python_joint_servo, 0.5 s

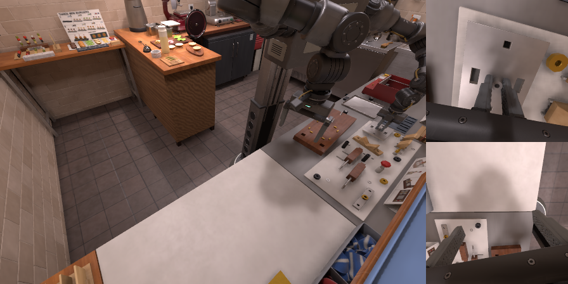R joints 120 51 -124 125 -71 10 -135, 431 -351 1186, 0 0 -100, -91 -42 0, 110. L joints 63 59 -103 98 -54 -19 48, 396 431 898, 0 0 -100, 97 22 0, 16. Torso joints 939. Base. Camera 725 -798 1580, -64 29 -71, 40 91 0
right.servo_j([2.099, 0.887, -2.172, 2.177, -1.242, 0.167, -2.354])
right.gripper.move(0.110)
left.servo_j([1.092, 1.035, -1.804, 1.717, -0.948, -0.325, 0.830])
left.gripper.move(0.016)
torso.move(0.939)
base.move(0.000, 0.000, 0.000)

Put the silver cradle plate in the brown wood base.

right.servo_j([2.100, 0.891, -2.173, 2.180, -1.243, 0.166, -2.355])
left.servo_j([1.147, 1.090, -1.778, 1.941, -1.073, -0.387, 1.003])
left.gripper.move(0.000)
